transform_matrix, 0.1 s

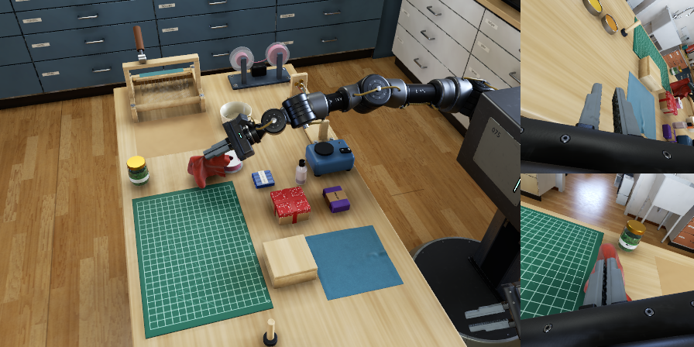R 943 -234 935, 94 2 -35, 20 -85 48, 2. L 511 422 929, 86 -27 -43, 4 -81 59, 16. Camera 1067 797 1816, -19 -71 -68, -97 26 0
right matrix: 0.289 0.200 0.936 0.943 0.519 -0.855 0.022 -0.234 0.805 0.479 -0.351 0.935; gripper: 0.002
left matrix: 0.503 0.043 0.863 0.511 0.525 -0.809 -0.266 0.422 0.687 0.587 -0.429 0.929; gripper: 0.016

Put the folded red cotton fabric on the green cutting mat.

right matrix: 0.290 0.190 0.938 0.941 0.553 -0.833 -0.002 -0.204 0.781 0.520 -0.346 0.931; gripper: 0.003
left matrix: 0.503 0.043 0.863 0.511 0.525 -0.808 -0.266 0.423 0.686 0.587 -0.429 0.929
